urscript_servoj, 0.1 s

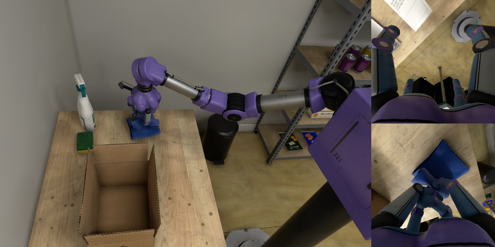R joints 48 25 66 82 -153 -135, 681 -492 88, 1 0 -100, -99 -15 -1, 0, tips 0 20 146, 12 0 179, 0 -24 110, -13 0 180. L joints -1 137 118 -70 81 -93, 444 406 299, 0 0 -100, 0 -100 0, 195, tips 0 110 179, 110 0 179, 0 -110 179, -110 0 179. Camera 781 300 940, -24 -64 -73, -97 21 13
servoj([0.8305, 0.4286, 1.1569, 1.4377, -2.6661, -2.3570]) # right
rq_move(255) # right
set_thumb([0.000, 0.020, 0.146]) # right
set_index([0.012, 0.000, 0.179]) # right
set_middle([0.000, -0.024, 0.110]) # right
set_ring([-0.013, 0.000, 0.180]) # right
servoj([-0.0260, 2.3946, 2.0549, -1.2228, 1.4183, -1.6298]) # left
rq_move(0) # left
set_thumb([0.000, 0.110, 0.179]) # left
set_index([0.110, 0.000, 0.179]) # left
set_middle([0.000, -0.110, 0.179]) # left
set_ring([-0.110, 0.000, 0.179]) # left

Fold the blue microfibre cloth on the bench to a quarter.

servoj([0.8292, 0.4067, 1.1847, 1.5056, -2.7539, -2.2595]) # right
set_thumb([0.000, 0.028, 0.135]) # right
set_index([0.005, 0.000, 0.176]) # right
set_middle([0.000, -0.026, 0.114]) # right
set_ring([-0.005, 0.000, 0.176]) # right
